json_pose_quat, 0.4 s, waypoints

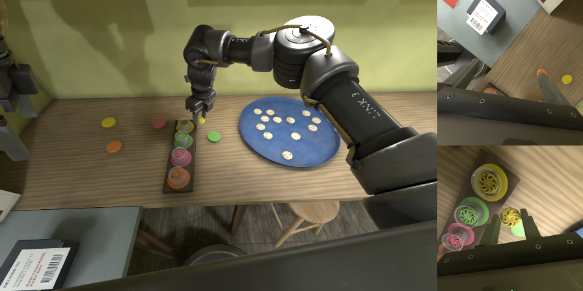R 635 -13 87, 12 12 -99, 67 -74 -1, 39. L 383 305 327, -11 28 -95, 93 36 0, 110. Base. Head -9 52. Camera 125 -11 544, 61 -9 -78, -15 -99 0
{"right": {"position": [0.635, -0.013, 0.087], "rotation": [0.034, -0.929, -0.359, -0.077], "gripper": 0.039}, "left": {"position": [0.383, 0.305, 0.327], "rotation": [0.125, -0.557, -0.816, -0.084], "gripper": 0.110}, "base": [0.000, 0.000, 0.000], "head": [-0.151, 0.900]}

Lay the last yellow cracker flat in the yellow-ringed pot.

{"right": {"position": [0.661, 0.053, 0.080], "rotation": [0.032, -0.929, -0.360, -0.080], "gripper": 0.037}, "left": {"rotation": [0.125, -0.557, -0.816, -0.083]}, "base": [0.000, 0.000, -0.001]}
